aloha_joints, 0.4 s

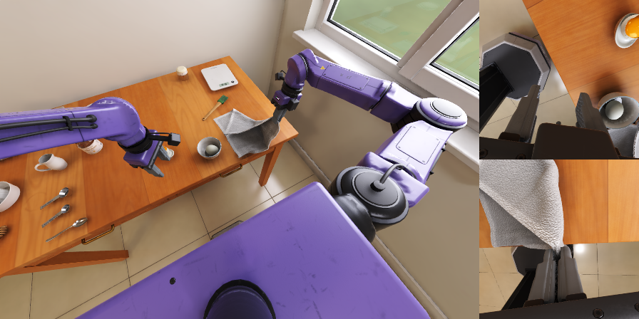R joints 80 85 98 108 69 102 -11, 442 -383 891, -1 22 -98, 4 -98 -22, 7. L joints 142 20 44 115 -29 -68 134, 418 80 942, 0 0 -100, 81 -58 0, 47. Torso joints 692. Camera 107 -31 1390, 42 -23 -88, -47 -88 0
[2.475, 0.350, 0.774, 2.000, -0.509, -1.179, 2.344, 0.50, 1.400, 1.481, 1.712, 1.887, 1.201, 1.778, -0.196, 0.07, 0.692]

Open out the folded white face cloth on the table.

[2.475, 0.350, 0.774, 2.000, -0.509, -1.179, 2.344, 0.50, 1.331, 1.504, 1.623, 1.640, 1.360, 1.633, -0.458, 0.00, 0.692]
